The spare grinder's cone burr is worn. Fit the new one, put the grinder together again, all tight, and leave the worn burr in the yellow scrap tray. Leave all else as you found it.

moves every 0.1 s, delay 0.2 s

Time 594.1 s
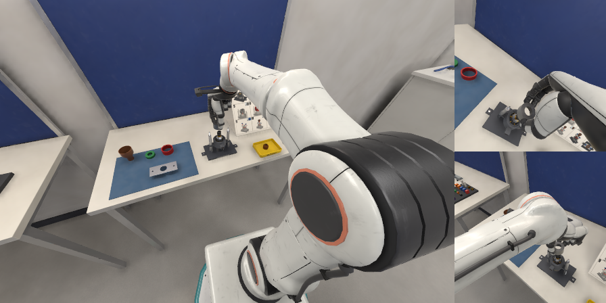C546 R488603396499600501465499594039t521531677i534591678m509592678r486560580l469559572e530532267

R500506499t504527494m499489496r500501499
hold
hold
R501499499
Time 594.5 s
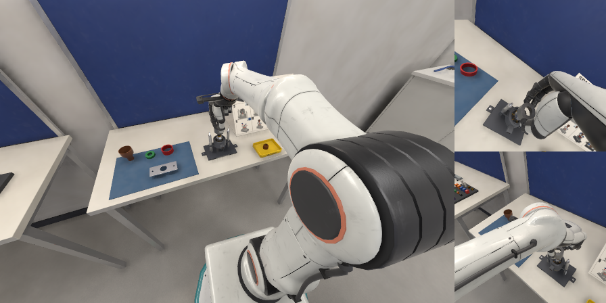C546 R488608396500600500465499594039t521531677i534591678m509592678r486560579l469559572e530532267

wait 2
R500499501
R500500502
R500502502
R500503501
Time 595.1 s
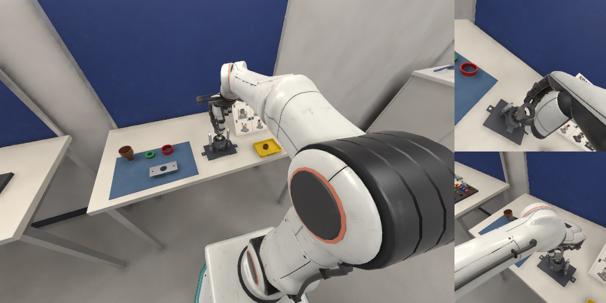C546 R488608396500600501465499594039t521531677i534591678m508592678r486561579l469559572e530532267

R501505500
R501506500
R501507500
R501506500
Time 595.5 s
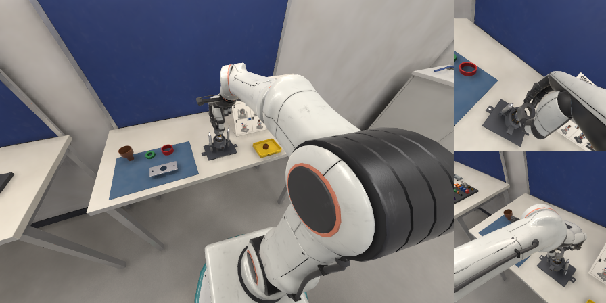C546 R488610397500600500465500594039t521531677i534591678m508592678r486561579l469559572e529532268

R501506499
R501506499
R501506499
R501506499
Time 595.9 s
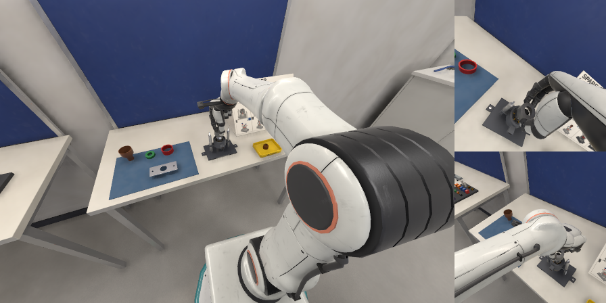C546 R488614397500600500465500594039t521531677i534591678m508592678r486561579l469559572e529532269

R501507499
R501507499
R501506499t502527494i497484495m500490497
R500504499
